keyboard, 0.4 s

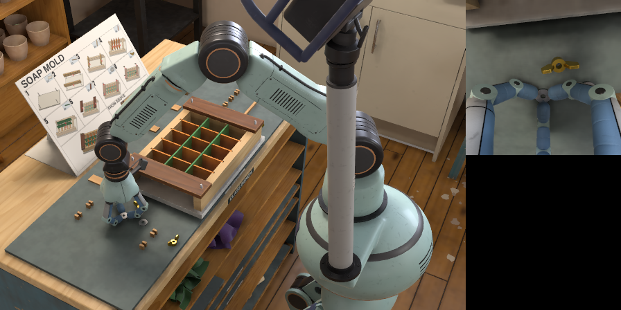R -264 1158 1070, 1 100 0, 44 0 -90, 17, tips 0 -17 133, 14 8 133, -15 8 132. Base. Camera 1168, 1 66 75, 100 -1 0

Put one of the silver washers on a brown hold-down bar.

> r5 x16 thumb 0 1 -2 index -4 -3 -3 middle 3 -2 -3
